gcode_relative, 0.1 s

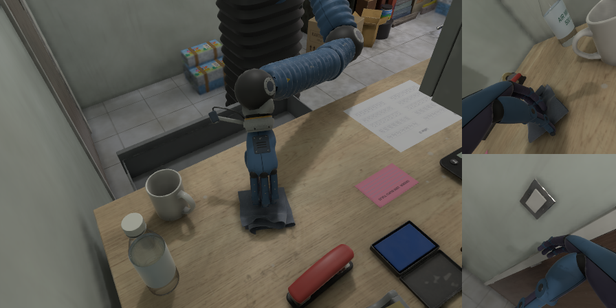R 844 87 516, 0 0 -100, 100 0 0, 116, tips 15 -27 139, 23 111 142, 6 111 142, -11 112 137. L 610 946 175, 2 5 -100, -42 -91 -5, 31, tips 15 -19 144, 23 -65 142, 6 -65 142, -10 -65 137. Camera 849 1355 777, -29 -65 -71, -87 48 -9

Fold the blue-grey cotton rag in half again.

T2 G91 G1 X0.1 Y-0.2 Z-1.1 A0.0 B0.0 C0.0 S31.6
